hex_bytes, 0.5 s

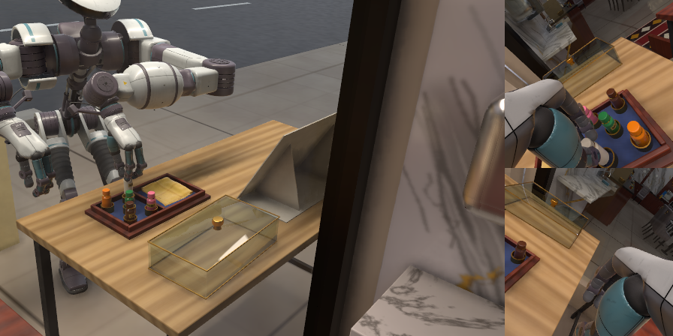R -490 636 1151, 0 100 0, 81 0 -59, 33, tips 21 31 153, 30 85 155, 6 84 154. L -314 696 1363, 4 100 -2, -80 4 60, 10, tips 22 -41 153, 30 -71 155, 6 -72 154. Camera 803, 3 43 90, 100 -7 0

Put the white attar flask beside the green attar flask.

800800800800800800B968008008008008008008008008008038098A5800800800FFF800800800800800800800800800
